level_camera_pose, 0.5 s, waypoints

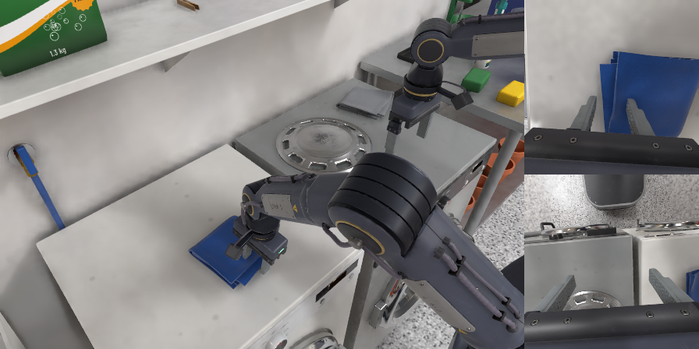R 294 522 687, 0 100 0, -75 0 -66, 110. L -37 729 541, -12 99 11, -73 -16 66, 45. Camera 757, -2 66 75, 100 3 0
R574630422500600500425500434110 L491682385488599511427484566045

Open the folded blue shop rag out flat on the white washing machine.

R573630422500600500425500434110 L490682386488599511427484566000
